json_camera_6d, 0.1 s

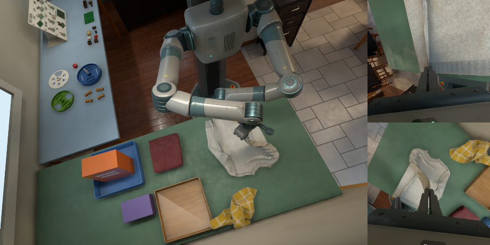R 293 63 975, 16 37 91, -72 68 -15, 5. L 360 -108 1311, 61 15 78, -74 47 48, 3. Base. Camera 1244, -16 -37 -91
{"right": {"position": [0.293, 0.063, 0.975], "rotation": [0.679, 0.630, -0.376, -0.716, 0.681, -0.152], "gripper": 0.005}, "left": {"position": [0.360, -0.108, 1.311], "rotation": [0.292, 0.869, -0.400, -0.738, 0.471, 0.483], "gripper": 0.003}, "base": [0.000, 0.000, 0.000]}

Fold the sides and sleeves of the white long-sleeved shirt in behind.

{"right": {"position": [0.294, 0.062, 0.975], "rotation": [0.679, 0.631, -0.376, -0.717, 0.680, -0.153], "gripper": 0.006}, "left": {"position": [0.361, -0.109, 1.312], "rotation": [0.292, 0.868, -0.401, -0.738, 0.471, 0.483], "gripper": 0.004}, "base": [0.000, 0.000, 0.000]}
